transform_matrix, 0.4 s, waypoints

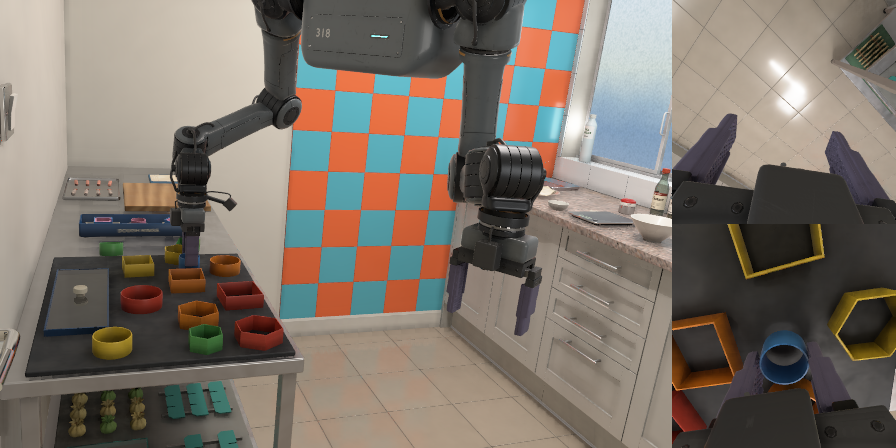R 178 -345 49, 1 1 -100, -54 -84 -1, 48. L 274 421 190, 0 0 -100, 0 -100 0, 94. Base. Camera 1080 726 524, -78 -57 -26, -61 79 9
right matrix: 0.840 -0.542 0.009 0.178 -0.542 -0.840 0.006 -0.345 0.004 -0.010 -1.000 0.049; gripper: 0.048
left matrix: 1.000 0.000 0.000 0.274 0.000 -1.000 0.000 0.421 0.000 0.000 -1.000 0.190; gripper: 0.094
base: 0.000 0.000 0.000

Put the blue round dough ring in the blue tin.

right matrix: 0.840 -0.543 0.008 0.171 -0.543 -0.840 0.006 -0.363 0.003 -0.009 -1.000 0.090; gripper: 0.045
